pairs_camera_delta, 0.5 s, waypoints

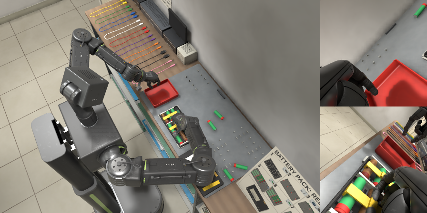R 89 100 1509, 5 49 87, -49 -74 45, 4, tips 15 26 89, 17 49 91, 6 36 60, -8 34 53, -18 33 48. L -29 -115 1563, 16 48 86, -91 41 -6, 12, tips 13 -22 105, 13 -57 106, 6 -37 62, -8 -34 55, -18 -33 50. Base. Camera 1370, -7 -52 -85

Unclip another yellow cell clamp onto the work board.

R: position x=+0 y=-3 z=-4 grip=-4 thumb thumb_x=+1 thumb_y=+12 thumb_z=-5 index index_x=+1 index_y=-13 index_z=-8 middle middle_x=+0 middle_y=+0 middle_z=-5 ring ring_x=+0 ring_y=+0 ring_z=-4 little little_x=+0 little_y=+0 little_z=-4 | L: position x=+0 y=+0 z=+0 grip=+1 thumb thumb_x=+0 thumb_y=+0 thumb_z=+0 index index_x=+1 index_y=+0 index_z=+0 ring ring_x=+0 ring_y=-1 ring_z=+0 little little_x=+0 little_y=+0 little_z=+0 | base forward=+0 left=+0 turn_left=+0.0
